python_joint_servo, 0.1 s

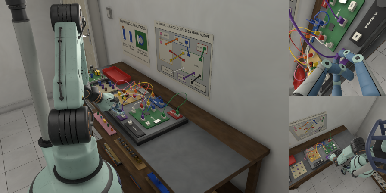R joints -66 34 132 -100 43 -19, 309 323 84, 68 -2 -73, -73 0 -68, 21, tips 0 28 102, 13 4 148, -14 3 147. Torso joints 320. Base. Camera -115 -676 758, 43 76 -49, 84 -53 -8
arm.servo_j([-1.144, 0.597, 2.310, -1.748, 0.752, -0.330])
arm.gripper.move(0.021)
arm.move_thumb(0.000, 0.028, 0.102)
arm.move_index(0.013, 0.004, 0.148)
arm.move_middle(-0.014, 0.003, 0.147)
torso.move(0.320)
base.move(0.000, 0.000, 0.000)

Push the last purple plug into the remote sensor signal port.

arm.servo_j([-1.147, 0.607, 2.307, -1.753, 0.754, -0.320])
arm.gripper.move(0.006)
arm.move_index(0.002, 0.002, 0.144)
arm.move_middle(-0.004, 0.002, 0.143)
